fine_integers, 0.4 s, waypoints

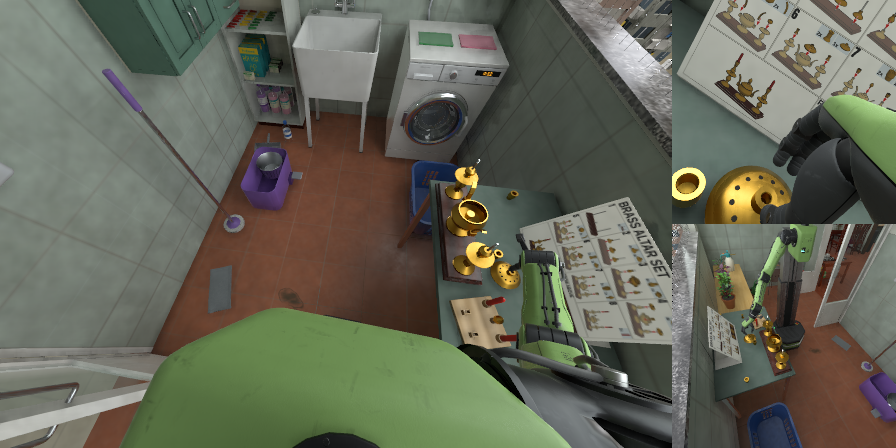R 461 -575 126, 14 3 -99, 18 -98 0, 37, tips 15 21 124, 24 73 125, 6 73 125, -10 40 66. Base. Camera 114 12 888, 47 9 -88, 18 -98 0
46069,-57533,12616,-31068,-2822,-2175,3680,1543,2128,12382,2351,7309,12541,614,7307,12501,-993,4041,6565,0,0,0

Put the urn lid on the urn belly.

46190,-57469,8688,-30717,-4811,-2128,4025,1543,1926,12403,2351,7464,12590,614,7407,12501,-994,4058,6488,0,0,0
